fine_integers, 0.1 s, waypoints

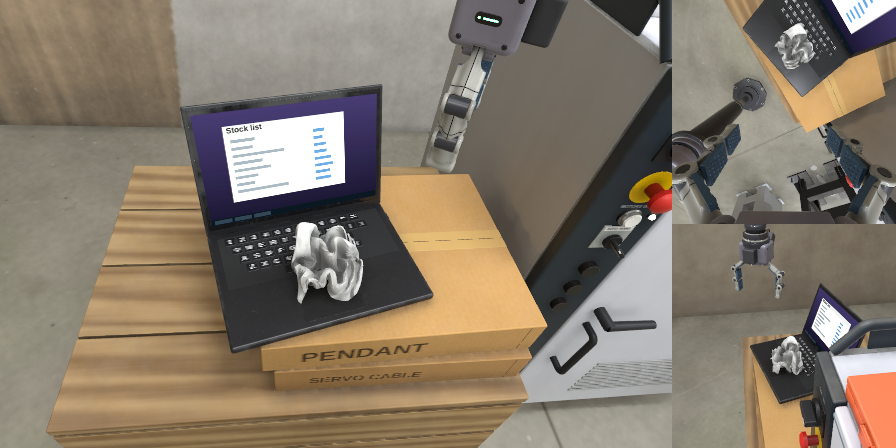R 341 -299 1134, -1 0 -100, 27 -96 0, 106. Camera 223 57 1368, 39 -57 -72, -77 -63 9
34139,-29913,113415,-31118,-4223,81,10595

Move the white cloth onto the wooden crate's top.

36122,-29628,111622,-30961,-5186,-1,10598
